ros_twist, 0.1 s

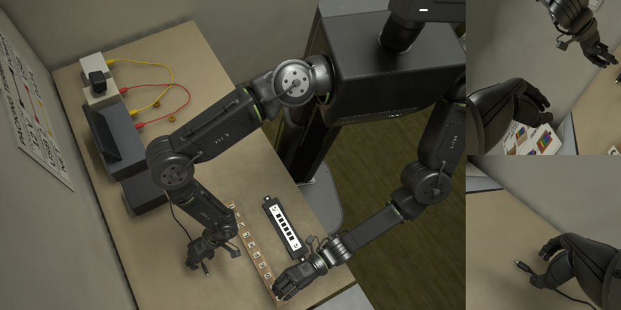R 327 -467 59, 12 4 -99, 32 -95 0, 37, tips 13 14 105, 20 64 105, 5 64 106, -8 34 55, -18 33 50. L 448 -263 142, 43 -64 -64, -6 69 -73, 9, tips 13 -28 105, 18 -50 106, 3 -50 106, -10 -51 102, -23 -52 92. Base. Camera 501 -409 1198, -41 7 -91, 16 99 1

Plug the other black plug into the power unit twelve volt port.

right_twist: {linear: {x: 0.015, y: -0.001, z: -0.031}, angular: {x: 0.00, y: 0.00, z: 0.00}}
right_gripper: {position: 0.037}
right_thumb: {thumb_x: 0.000, thumb_y: 0.000, thumb_z: 0.000}
right_index: {index_x: 0.000, index_y: 0.000, index_z: 0.000}
right_middle: {middle_x: 0.000, middle_y: 0.000, middle_z: 0.000}
right_ring: {ring_x: 0.000, ring_y: 0.000, ring_z: 0.000}
right_little: {little_x: 0.000, little_y: 0.000, little_z: 0.000}
left_twist: {linear: {x: 0.000, y: 0.000, z: 0.000}, angular: {x: 0.00, y: 0.00, z: 0.00}}
left_gripper: {position: 0.009}
left_thumb: {thumb_x: 0.000, thumb_y: 0.000, thumb_z: 0.000}
left_index: {index_x: 0.000, index_y: 0.000, index_z: 0.000}
left_middle: {middle_x: 0.000, middle_y: 0.000, middle_z: 0.000}
left_ring: {ring_x: 0.000, ring_y: 0.000, ring_z: 0.000}
left_little: {little_x: 0.000, little_y: 0.000, little_z: 0.000}
cmd_vel: {linear: {x: 0.000, y: 0.000}, angular: {z: 0.00}}
